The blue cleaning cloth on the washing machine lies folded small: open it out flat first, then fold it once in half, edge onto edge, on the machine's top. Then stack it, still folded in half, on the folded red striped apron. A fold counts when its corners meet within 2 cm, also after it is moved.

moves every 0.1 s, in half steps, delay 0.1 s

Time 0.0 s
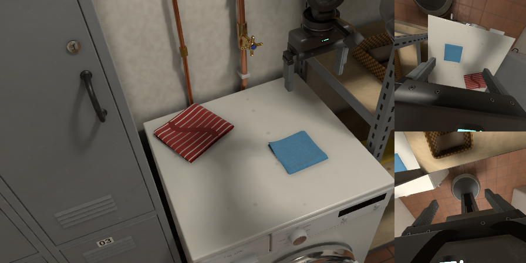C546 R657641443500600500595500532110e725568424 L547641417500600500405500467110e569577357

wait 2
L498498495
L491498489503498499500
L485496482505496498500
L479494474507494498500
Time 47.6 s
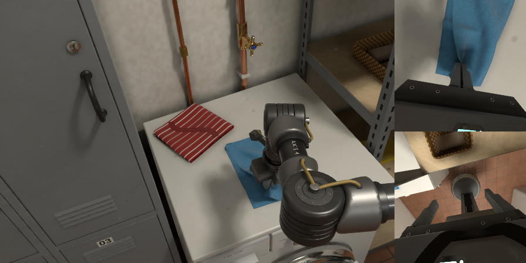C546 R657641443500600500595500532110e725568425 L521725409488598514595507532002e530647340

L491496495503500486500
L480490491505500466500
L470490488511500451500
L467494486512502445500
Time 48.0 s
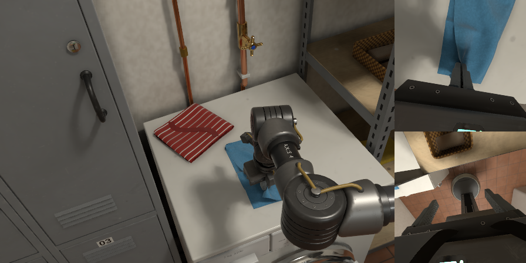C546 R658641443500600500595500532110e725568425 L518724408503599517594492532002e530648339

L470504490512502445500
L477514492511502449500
L486514497508500465500
L494506500
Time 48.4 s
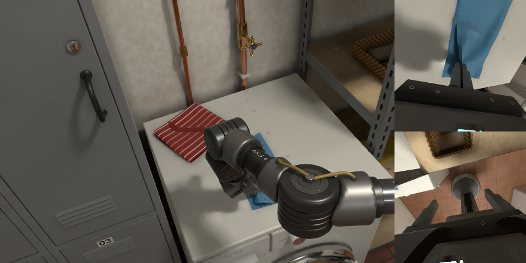C546 R657641443500600500595500532110e725568425 L513725405538589524585456529002e530648345

hold
hold
hold
hold
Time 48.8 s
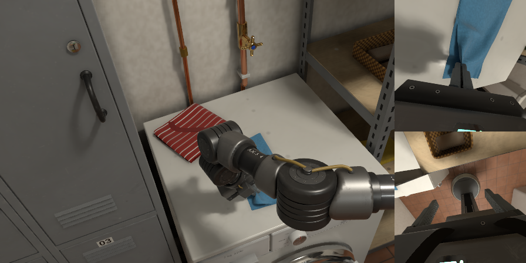C546 R657641443500600500595500532110e725568425 L512725405541588525584453528002e530649349

L498510499506502483500
L497516497510504470510e501504577
L496512499511502474508
L497498501506500489512
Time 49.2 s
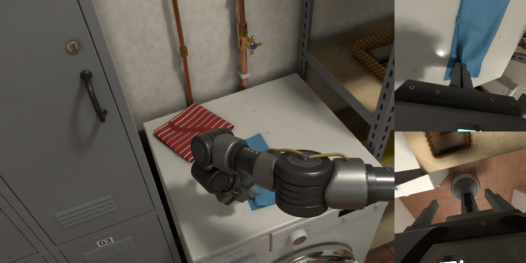C546 R657641443500600500595500532110e725568425 L512728405552581528578442525003e530650356

L501494498
L499492497499500502500
L489478496497498514500
L477460500497496528500
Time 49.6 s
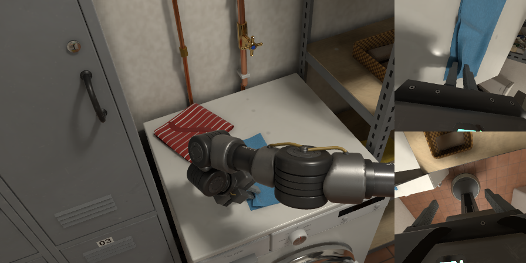C546 R657641443500600500595500532110e725568425 L511726405553580529577441525014e530649359

L469440517496496547500
L466430539497498558508
L468434569505496554500
L471448591511496542514
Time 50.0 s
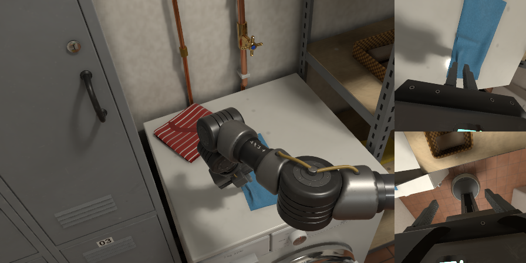C546 R657641443500600500595500532110e725568425 L505715410524593529591468527020e530644346

L473464605517498531500
L473470609518498527500
L475474610521498526500
L479474605519498524508
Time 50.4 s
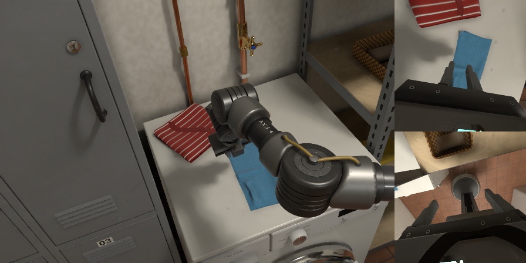C546 R657641443500600500595500532110e725568425 L500707431502592539595486527028e530641350

L482478589518498521500
L486484567514498515500
L491494537
hold
